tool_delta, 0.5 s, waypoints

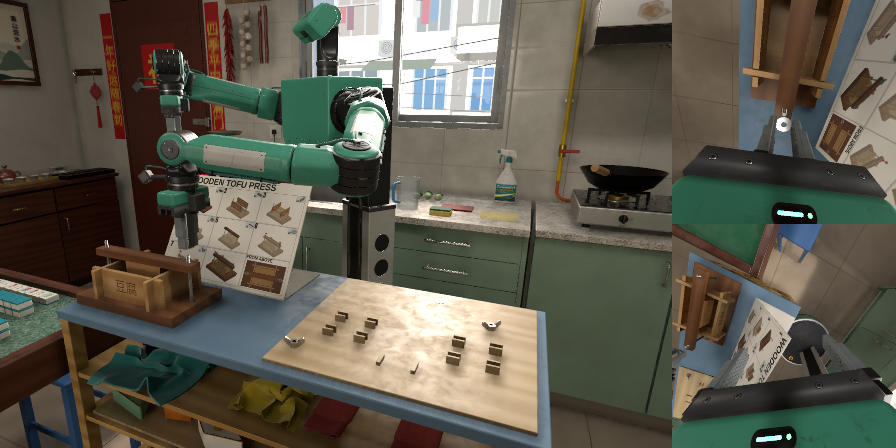R -467 105 1288, 0 100 0, -21 -1 98, 110. L -329 302 927, 0 100 0, 41 0 91, 21. Base. Camera 476, 0 27 96, 100 0 0

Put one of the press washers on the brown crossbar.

R499500500 L505501508500500500479 B500500500
